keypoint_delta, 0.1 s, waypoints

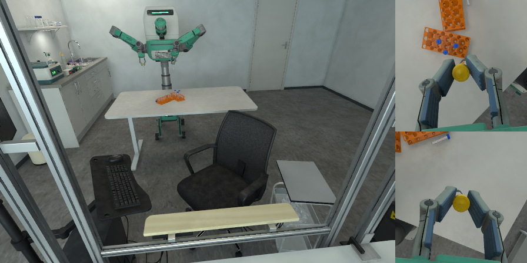R -627 469 2430, 14 91 -38, -94 0 -35, 16. L -293 470 2464, -22 92 -32, -82 0 57, 15. Base. Camera 1607, -1 49 87, 100 2 0

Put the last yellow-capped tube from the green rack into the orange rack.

R548548450484499495513499506 L543555463512500493488501510 B500499500
